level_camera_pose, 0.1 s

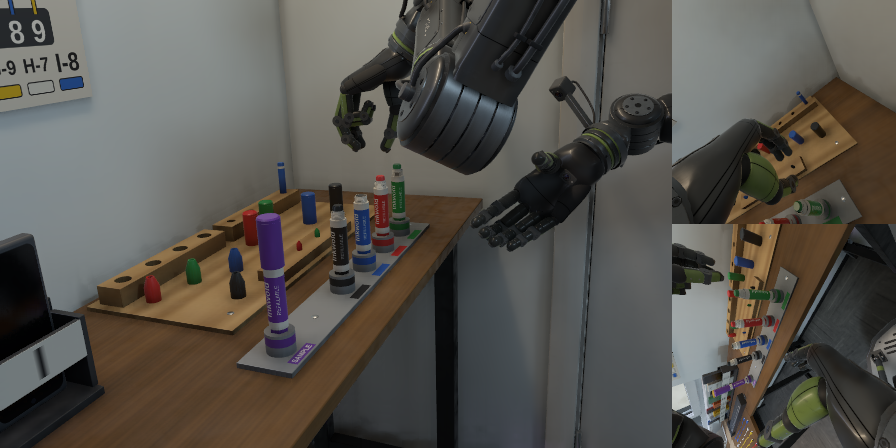R 200 212 744, -67 -8 -74, -49 79 37, 96, tips 15 -12 123, 21 106 124, 4 106 125, -13 107 122, -28 104 102. L 41 167 906, -5 100 2, 91 5 -41, 27, tips 15 -26 124, 23 -67 125, 6 -68 125, -10 -40 66, -21 -39 60. Camera 1045, -2 30 95, 100 6 0
R550553436433492426451579537096t500500500i500500500m500500500r500500500l500500500 L510542476495600502591505459027t500500500i500500500m500500500r500500500l500500500

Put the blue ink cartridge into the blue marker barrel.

L505542482495600502592505461027i500499500m500499500
